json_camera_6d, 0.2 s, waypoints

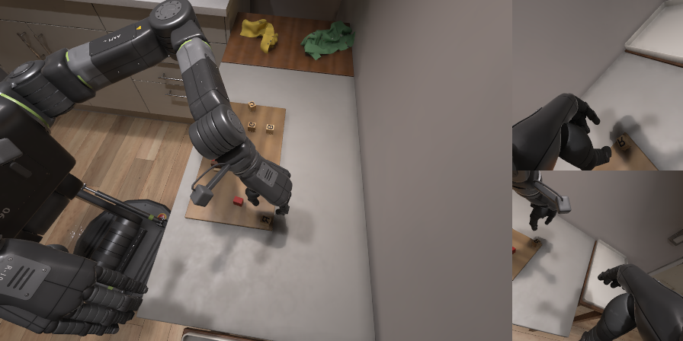R -224 159 349, -2 49 87, 95 29 -14, 96, tips 15 -12 123, 21 106 124, 4 106 125, -13 107 122, -28 104 102. L 25 81 533, -2 48 87, -93 -34 17, 25, tips 15 -19 124, 15 -74 126, 7 -44 74, -10 -40 66, -21 -39 60. Camera 638, 2 -49 -87
{"right": {"position": [-0.224, 0.159, 0.349], "rotation": [0.324, -0.823, 0.466, 0.946, 0.293, -0.141], "gripper": 0.096, "thumb": [0.015, -0.012, 0.123], "index": [0.021, 0.106, 0.124], "middle": [0.004, 0.106, 0.125], "ring": [-0.013, 0.107, 0.122], "little": [-0.028, 0.104, 0.102]}, "left": {"position": [0.025, 0.081, 0.533], "rotation": [-0.379, 0.806, -0.455, -0.925, -0.340, 0.169], "gripper": 0.025, "thumb": [0.015, -0.019, 0.124], "index": [0.015, -0.074, 0.126], "middle": [0.007, -0.044, 0.074], "ring": [-0.010, -0.040, 0.066], "little": [-0.021, -0.039, 0.060]}}

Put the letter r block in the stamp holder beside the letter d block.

{"right": {"position": [-0.224, 0.159, 0.349], "rotation": [0.324, -0.824, 0.465, 0.946, 0.293, -0.141], "gripper": 0.096, "thumb": [0.015, -0.012, 0.123], "index": [0.021, 0.106, 0.124], "middle": [0.004, 0.106, 0.125], "ring": [-0.013, 0.107, 0.122], "little": [-0.028, 0.104, 0.102]}, "left": {"position": [0.025, 0.094, 0.558], "rotation": [-0.379, 0.806, -0.455, -0.925, -0.340, 0.168], "gripper": 0.024, "thumb": [0.015, -0.019, 0.124], "index": [0.015, -0.074, 0.125], "middle": [0.007, -0.044, 0.074], "ring": [-0.010, -0.040, 0.066], "little": [-0.022, -0.039, 0.059]}}
